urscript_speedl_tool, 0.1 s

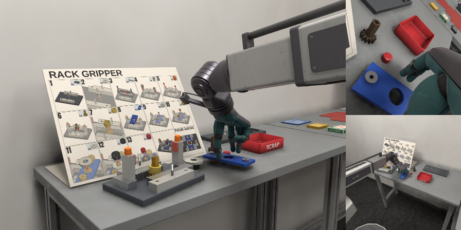R 149 241 850, 0 100 0, 67 0 74, 68, tips 15 6 122, 23 89 123, 6 89 123, -9 31 78, -18 32 70. Camera 280, 0 16 99, 100 1 0

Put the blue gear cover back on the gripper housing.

speedl(in_tool([-0.003, 0.004, 0.042, 0.00, 0.00, 0.00]), a=5)
rq_move(68)
set_thumb([0.000, 0.000, 0.000])
set_index([0.000, 0.000, 0.000])
set_middle([0.000, 0.000, 0.000])
set_ring([0.000, 0.000, 0.000])
set_little([0.000, 0.000, 0.000])
